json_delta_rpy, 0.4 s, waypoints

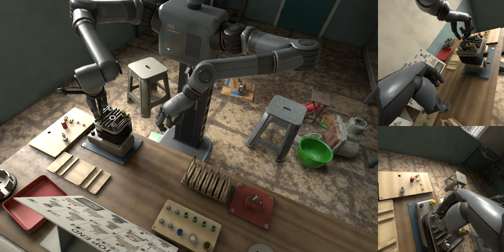R 572 -143 201, 16 13 -98, -75 -63 -21, 13, tips 17 31 124, 25 61 125, 6 61 125, -13 40 66. L 505 144 243, 0 0 -100, -83 56 0, 47, tips 17 -15 124, 26 -78 125, 6 -78 125, -13 -40 66. Base. Camera 1014 399 832, -65 -24 -72, -43 90 9

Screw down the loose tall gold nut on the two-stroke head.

{"right": {"position": {"x": -1.2, "y": 0.3, "z": 0.7}, "rotation": {"roll": 0.4, "pitch": -0.2, "yaw": -24.2}, "grip": 0.03, "thumb": {"thumb_x": 0.0, "thumb_y": 4.6, "thumb_z": -0.4}, "index": {"index_x": -0.7, "index_y": -7.5, "index_z": 0.1}, "middle": {"middle_x": 0.0, "middle_y": -1.0, "middle_z": -0.1}, "ring": {"ring_x": -0.3, "ring_y": 0.1, "ring_z": -0.8}}, "left": {"position": {"x": 0.3, "y": 0.2, "z": 0.0}, "rotation": {"roll": 0.0, "pitch": -0.1, "yaw": -0.4}, "thumb": {"thumb_x": 0.2, "thumb_y": 0.8, "thumb_z": 0.0}, "index": {"index_x": -0.1, "index_y": -0.7, "index_z": 0.1}, "middle": {"middle_x": 0.0, "middle_y": -0.3, "middle_z": 0.0}, "ring": {"ring_x": -0.3, "ring_y": 0.1, "ring_z": -0.7}}, "base": {"forward": 0.1, "left": 0.0, "turn_left": 0.0}}
